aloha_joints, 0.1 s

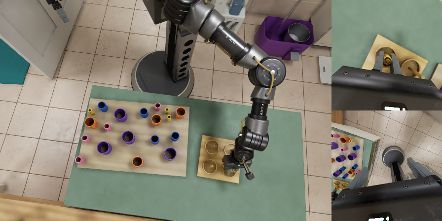R joints 135 -9 -108 86 -67 46 -173, 453 60 427, 0 0 -100, 0 -100 0, 110. L joints 104 124 -124 72 -45 -8 -71, 50 866 56, 13 36 -92, 94 -33 0, 18. Torso joints 874. Camera 363 748 1101, -14 -25 -96, -91 41 3
[1.819, 2.168, -2.171, 1.260, -0.780, -0.148, -1.238, 0.17, 2.350, -0.159, -1.885, 1.499, -1.166, 0.797, -3.011, 1.00, 0.874]

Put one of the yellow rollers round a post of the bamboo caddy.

[1.827, 2.167, -2.184, 1.257, -0.772, -0.149, -1.239, 0.09, 2.350, -0.159, -1.885, 1.499, -1.166, 0.797, -3.012, 1.00, 0.874]
